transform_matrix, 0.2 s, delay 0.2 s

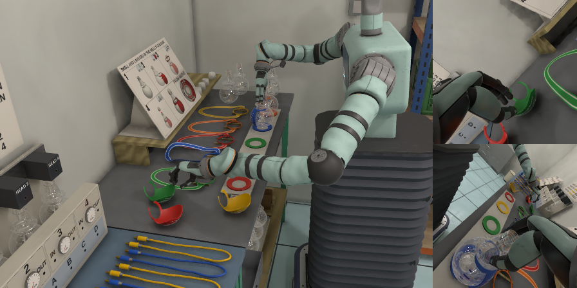R 388 -228 938, 0 2 -100, 19 98 2, 28, tips 13 17 104, 19 59 105, 6 57 105. L 604 325 873, 49 -6 -87, -86 11 -50, 12, tips 13 -27 104, 20 -52 105, 5 -52 105. Base. Camera 270 1400 1596, 17 -87 -47, -98 -17 -5
right matrix: -0.982 0.190 -0.003 0.388 0.190 0.982 0.017 -0.228 0.006 0.016 -1.000 0.938; gripper: 0.028; thumb: 0.013 0.017 0.104; index: 0.019 0.059 0.105; middle: 0.006 0.057 0.105
left matrix: -0.124 -0.861 0.494 0.604 -0.992 0.109 -0.060 0.325 -0.002 -0.498 -0.867 0.873; gripper: 0.012; thumb: 0.013 -0.027 0.104; index: 0.020 -0.052 0.105; middle: 0.005 -0.052 0.105
base: 0.000 0.000 0.000

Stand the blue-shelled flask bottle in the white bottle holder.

right matrix: -0.982 0.189 0.016 0.389 0.190 0.979 0.070 -0.229 -0.003 0.072 -0.997 0.929; gripper: 0.013; thumb: 0.014 0.035 0.100; index: 0.018 0.048 0.102; middle: 0.005 0.049 0.103
left matrix: -0.124 -0.860 0.494 0.604 -0.992 0.109 -0.060 0.324 -0.002 -0.498 -0.867 0.873; gripper: 0.028; thumb: 0.013 -0.019 0.104; index: 0.020 -0.060 0.105; middle: 0.005 -0.060 0.105
